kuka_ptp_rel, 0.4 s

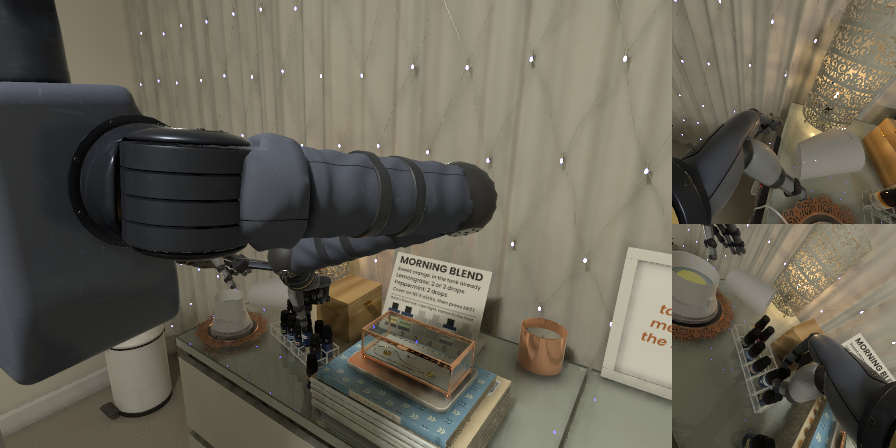R joints 83 27 -118 117 22 -63 93, 464 -21 103, 10 -1 -99, 91 41 9, 6, tips 16 33 124, 16 63 125, 6 45 63, -11 43 56, -22 41 51. L joints 72 65 -117 96 137 17 9, 565 290 87, 31 -68 -67, -91 -41 -1, 96, tips 15 12 123, 21 -106 124, 4 -106 125, -13 -106 122, -27 -101 104. Torso joints 755. Base. Camera -145 -527 545, 78 55 -28, 57 -82 -1

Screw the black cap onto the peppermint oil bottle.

R: PTP_REL {A1 -1.49, A2 -0.34, A3 -0.24, A4 -1.14, A5 -1.44, A6 0.32, A7 0.29}
R: GRIP(0.0)
L: GRIP(95.5)
